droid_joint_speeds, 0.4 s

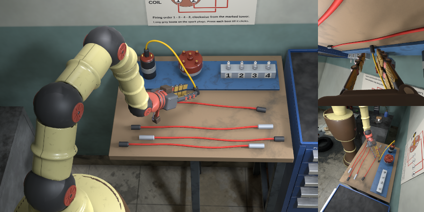R joints 31 34 50 85 -156 47 164, 588 -425 991, 53 -66 -54, 70 69 -15, 39. Torso joints 442. Camera -588 -288 2455, 61 -1 -79, -11 -99 -7

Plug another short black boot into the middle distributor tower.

[0.13, -0.09, 0.39, -0.50, -0.33, -0.28, 0.36, 0.74, 0.000]
